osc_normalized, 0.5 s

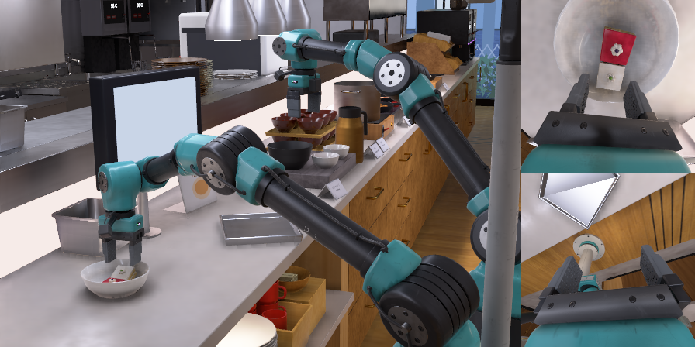R 698 -464 353, 0 0 -100, 0 -100 0, 94. L 810 164 74, -2 2 -100, 96 27 -1, 56. Camera -441 1324 666, 57 -79 -23, -81 -58 -2

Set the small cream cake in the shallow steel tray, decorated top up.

[0.000, 0.000, 0.000, 0.000, 0.000, 0.000, -1.00, 0.023, 0.000, -0.076, 0.022, -0.033, -0.022, -0.20]
